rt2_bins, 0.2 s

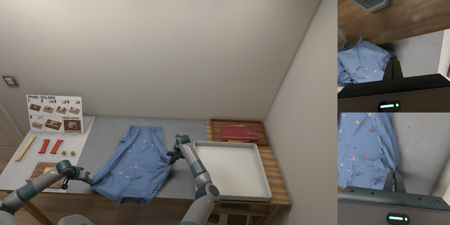R 732 -240 62, 0 27 -96, 1 -96 -27, 6. L 572 256 58, 20 -27 -94, 13 96 -24, 2. Base. Camera -80 -245 1349, 71 2 -70, 5 -100 2

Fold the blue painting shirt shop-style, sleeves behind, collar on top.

0 127 125 122 129 128 127 245 127 132 124 127 128 130 253 128 128 128
